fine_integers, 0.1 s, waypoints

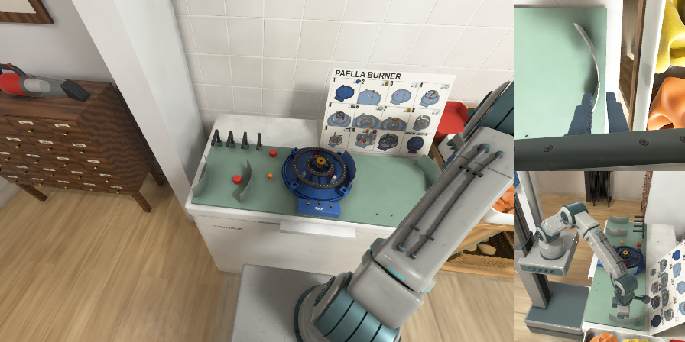R 528 -400 116, 0 0 -100, 9 -100 0, 17. Base. Camera -2 160 661, 62 8 -78, 13 -99 0
52777,-39956,11611,31375,1371,25,1683,0,0,0

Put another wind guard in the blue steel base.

54603,-39789,8482,31368,1358,32,1683,14,0,-8
